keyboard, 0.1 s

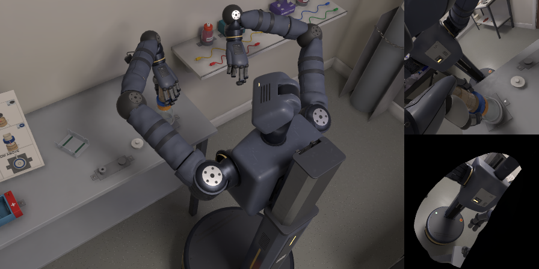R 213 1001 1073, 0 100 0, 26 0 -96, 44, tips 15 18 125, 23 76 125, 6 76 125, -10 40 66, -21 39 60. L -63 1106 1042, 0 100 1, -59 0 81, 51, tips 16 -16 124, 21 -81 125, 4 -83 126, -13 -76 122, -27 -78 109. Base. Camera 2063, 6 78 62, 100 -8 0

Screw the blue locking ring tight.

R> x1 L> a1 w1 e7 x15
